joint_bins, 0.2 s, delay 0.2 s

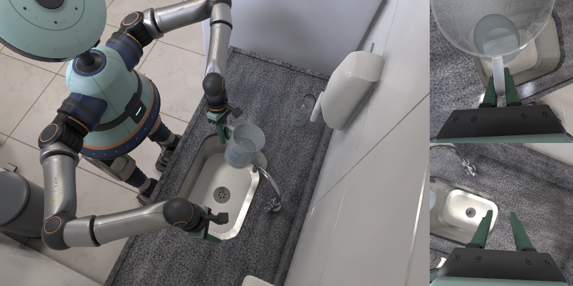R joints 111 50 -102 86 -84 75 21, 568 -273 340, 36 10 -93, 26 -97 -1, 40. L joints 109 31 -107 108 -87 59 67, 456 38 272, 25 -28 -93, -21 -95 23, 12. Torso joints 355. Camera 657 -397 1282, -20 36 -91, 92 40 -4

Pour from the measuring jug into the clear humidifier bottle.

128 128 128 128 128 128 128 126 120 144 136 113 152 132 105 0 128
